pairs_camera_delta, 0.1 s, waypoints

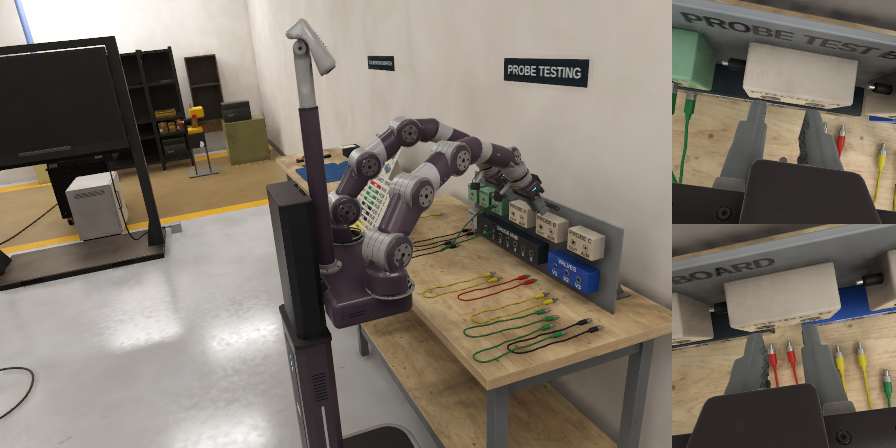R 658 -50 1604, 61 67 43, 29 31 -90, 28. L 611 -101 1751, 61 68 42, 28 31 -91, 28. Base. Camera 867, -10 -93 -35

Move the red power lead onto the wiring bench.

R: position x=-16 y=+39 z=+15 rotation rx=+0.1 ry=-0.2 rz=+0.1 | L: position x=-23 y=+8 z=+7 rotation rx=-0.5 ry=-4.7 rz=-1.7 | base forward=+0 left=-1 turn_left=+0.0
